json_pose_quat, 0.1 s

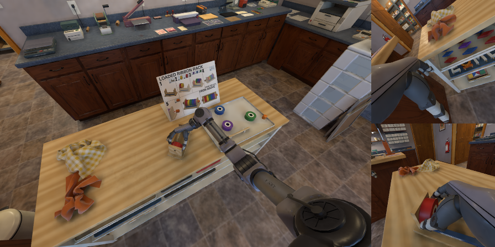R 527 -272 65, -34 58 -74, 86 52 0, 63, tips 20 12 127, 24 89 127, 5 90 127, -18 121 117, -41 110 98. L 352 400 25, 0 0 -100, -100 0 0, 96, tips 15 12 123, 26 -105 124, 5 -106 125, -16 -106 122, -40 -102 103. Base. Head -42 52. Camera 216 -50 746, 46 -41 -79, -67 -74 0
{"right": {"position": [0.527, -0.272, 0.065], "rotation": [0.313, -0.458, -0.813, -0.179], "gripper": 0.063, "thumb": [0.020, 0.012, 0.127], "index": [0.024, 0.089, 0.127], "middle": [0.005, 0.090, 0.127], "ring": [-0.018, 0.121, 0.117], "little": [-0.041, 0.110, 0.098]}, "left": {"position": [0.352, 0.400, 0.025], "rotation": [0.000, 0.707, -0.707, 0.000], "gripper": 0.096, "thumb": [0.015, 0.012, 0.123], "index": [0.026, -0.105, 0.124], "middle": [0.005, -0.106, 0.125], "ring": [-0.016, -0.106, 0.122], "little": [-0.040, -0.102, 0.103]}, "base": [0.000, 0.000, 0.000], "head": [-0.733, 0.908]}

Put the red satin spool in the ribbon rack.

{"right": {"position": [0.526, -0.271, 0.065], "rotation": [0.313, -0.457, -0.813, -0.179], "gripper": 0.088, "thumb": [0.014, -0.010, 0.124], "index": [0.024, 0.087, 0.128], "middle": [0.005, 0.103, 0.126], "ring": [-0.017, 0.120, 0.117], "little": [-0.042, 0.109, 0.098]}, "left": {"position": [0.352, 0.400, 0.024]}}
